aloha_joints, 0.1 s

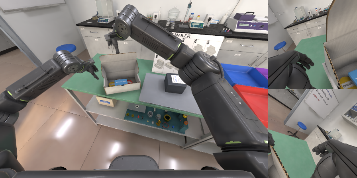R joints 93 6 -68 73 59 -68 33, 621 110 1052, 21 14 -97, 80 54 25, 81, tips 13 -5 103, 18 88 105, 3 89 105, -11 90 102, -24 88 85. L joints 64 58 -54 112 52 -75 73, 571 231 920, 14 -31 -94, -95 -31 -4, 61, tips 13 -3 105, 18 -76 105, 4 -76 105, -11 -77 102, -23 -75 92. Torso joints 604. Base. Head 0 48. Camera 133 2 1272, 67 0 -75, 0 -100 0
[1.112, 1.007, -0.946, 1.962, 0.906, -1.309, 1.275, 0.76, 0.013, -0.003, 0.105, 0.018, -0.076, 0.105, 0.004, -0.076, 0.105, -0.011, -0.077, 0.102, -0.023, -0.075, 0.092, 1.628, 0.109, -1.193, 1.278, 1.029, -1.180, 0.578, 1.00, 0.013, -0.005, 0.103, 0.018, 0.088, 0.105, 0.003, 0.089, 0.105, -0.011, 0.090, 0.102, -0.024, 0.088, 0.085, 0.604, 0.000, 0.000, 0.000, -0.001, 0.839]

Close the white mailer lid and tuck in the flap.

[1.233, 0.926, -1.075, 1.852, 0.972, -1.331, 1.162, 0.76, 0.013, -0.003, 0.104, 0.018, -0.076, 0.105, 0.004, -0.076, 0.105, -0.011, -0.076, 0.102, -0.023, -0.078, 0.091, 1.632, 0.107, -1.191, 1.274, 1.032, -1.182, 0.576, 1.00, 0.014, -0.005, 0.103, 0.018, 0.089, 0.104, 0.003, 0.090, 0.105, -0.011, 0.090, 0.102, -0.023, 0.088, 0.086, 0.601, 0.000, 0.000, 0.000, -0.003, 0.839]
